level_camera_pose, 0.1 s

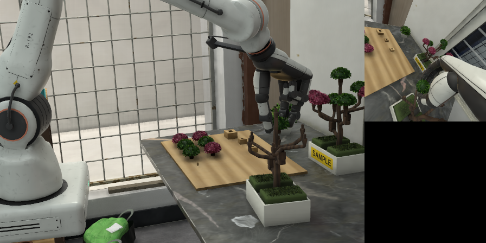R 214 352 1211, 2 100 -3, 73 0 68, 45, tips 21 31 177, 33 97 178, 9 98 178, -15 60 80, -31 59 72. Base. Camera 544, -1 27 96, 100 6 0
R554588553502600497573500568045t500500500i500500500m500500500r500500500l500500500 B500500500

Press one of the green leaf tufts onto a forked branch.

R554588553503600498573499568031t501516497i499493499m500492497l501500500
